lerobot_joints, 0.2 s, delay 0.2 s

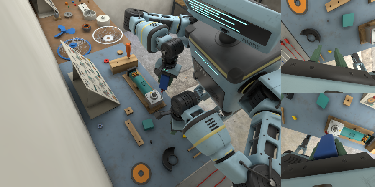R joints 123 24 -81 128 103 -95 65, 321 -58 227, 0 0 -100, 64 -77 0, 43. L joints 112 43 -83 127 -88 95 -124, 383 156 168, 0 0 -100, -47 -88 0, 42. Torso joints 422. Base. Camera 662 385 861, -25 -54 -81, -92 39 3
{"right_j1.pos": 122.9, "right_j2.pos": 24.3, "right_j3.pos": -81.5, "right_j4.pos": 128.1, "right_j5.pos": 103.0, "right_j6.pos": -94.6, "right_j7.pos": 64.8, "right_grip.pos": 39, "left_j1.pos": 112.5, "left_j2.pos": 43.0, "left_j3.pos": -83.2, "left_j4.pos": 127.2, "left_j5.pos": -88.4, "left_j6.pos": 95.1, "left_j7.pos": -123.8, "left_grip.pos": 38, "t1.pos": 422.1, "forward.pos": 0.0, "left.pos": 0.0, "turn_left.pos": 0.0}

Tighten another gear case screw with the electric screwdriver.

{"right_j1.pos": 122.7, "right_j2.pos": 24.6, "right_j3.pos": -81.7, "right_j4.pos": 128.5, "right_j5.pos": 102.8, "right_j6.pos": -94.6, "right_j7.pos": 64.9, "right_grip.pos": 1, "left_j1.pos": 112.5, "left_j2.pos": 42.9, "left_j3.pos": -83.2, "left_j4.pos": 127.2, "left_j5.pos": -88.3, "left_j6.pos": 95.2, "left_j7.pos": -123.8, "left_grip.pos": 38, "t1.pos": 422.0, "forward.pos": 0.0, "left.pos": -0.1, "turn_left.pos": 0.0}
